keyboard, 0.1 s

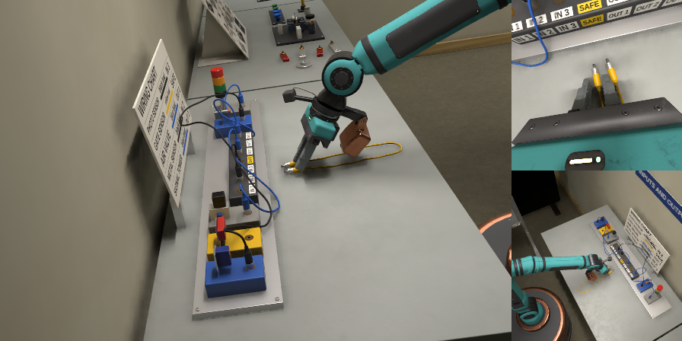R 20 600 1048, -50 87 -3, -7 0 100, 21. Camera 627, -7 50 86, 99 14 0

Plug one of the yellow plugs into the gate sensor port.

> a1 f2 w1
